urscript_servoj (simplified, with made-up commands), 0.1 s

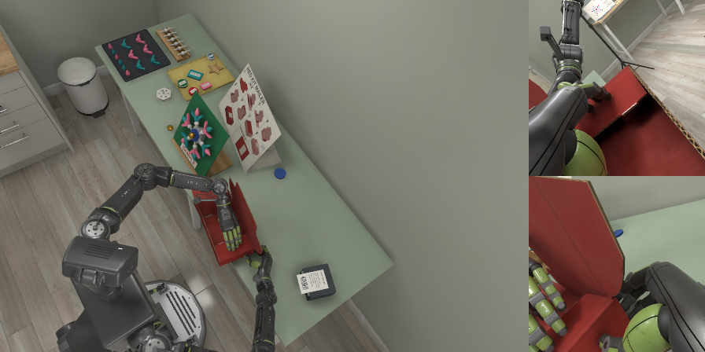R joints 80 49 -111 94 24 14 121, 512 -67 903, -16 87 -47, 97 22 7, 36, tips 14 22 125, 21 74 126, 4 72 125, -13 66 122, -28 69 109. L joints 70 34 -78 79 -53 67 102, 465 48 896, -8 -31 -95, 29 91 -31, 96, tips 16 23 116, 22 -119 116, 7 -126 115, -12 -119 115, -28 -115 95. Torso joints 397. Base. Camera 171 -390 2444, 34 33 -88, 82 -57 10
right: servoj([1.4048, 0.8528, -1.9367, 1.6417, 0.4153, 0.2406, 2.1146])
right: rq_move(159)
right: set_thumb([0.014, 0.022, 0.125])
right: set_index([0.021, 0.074, 0.126])
right: set_middle([0.004, 0.072, 0.125])
right: set_ring([-0.013, 0.066, 0.122])
right: set_little([-0.028, 0.069, 0.109])
left: servoj([1.2235, 0.6013, -1.3565, 1.3716, -0.9224, 1.1730, 1.7864])
left: rq_move(0)
left: set_thumb([0.016, 0.023, 0.116])
left: set_index([0.022, -0.119, 0.116])
left: set_middle([0.007, -0.126, 0.115])
left: set_ring([-0.012, -0.119, 0.115])
left: set_little([-0.028, -0.115, 0.095])
set_torso([0.397])
set_base([0.000, 0.000, 0.0000])

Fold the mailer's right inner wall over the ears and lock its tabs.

right: servoj([1.4038, 0.8478, -1.9365, 1.6387, 0.4148, 0.2455, 2.1145])
right: rq_move(165)
right: set_thumb([0.015, 0.022, 0.125])
right: set_index([0.020, 0.070, 0.125])
right: set_ring([-0.013, 0.067, 0.122])
left: servoj([1.2379, 0.5923, -1.3973, 1.3672, -0.9814, 1.1501, 1.8397])
left: set_thumb([0.017, 0.023, 0.116])
left: set_index([0.019, -0.107, 0.121])
left: set_middle([0.000, -0.092, 0.123])
left: set_ring([-0.014, -0.114, 0.117])
set_base([0.000, 0.000, 0.0001])
